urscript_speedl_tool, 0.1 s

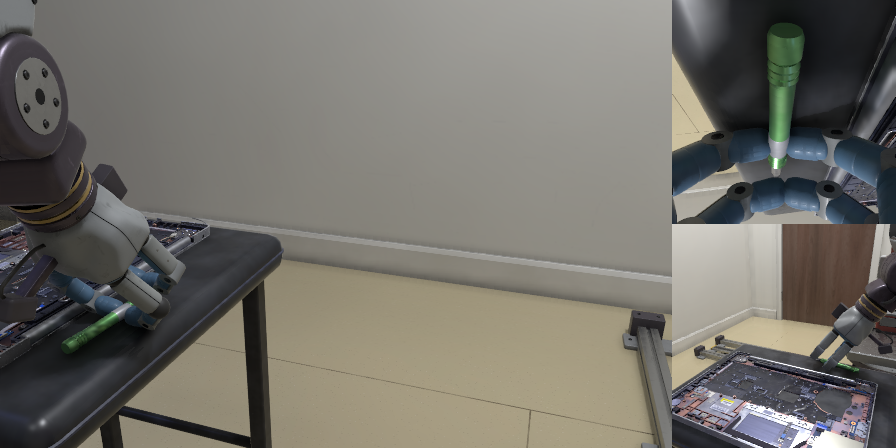R -190 259 515, 11 82 56, -94 -10 34, 5, tips 19 -13 130, 18 8 131, -18 6 134, -18 -6 134. Camera 751, 0 34 94, 100 0 0

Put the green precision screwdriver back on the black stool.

speedl(in_tool([0.001, -0.005, -0.001, 0.00, 0.00, 0.00]), a=5)
rq_move(246)
set_thumb([0.000, -0.012, 0.010])
set_index([0.000, 0.017, 0.000])
set_middle([0.000, 0.000, 0.000])
set_ring([0.000, 0.000, 0.000])
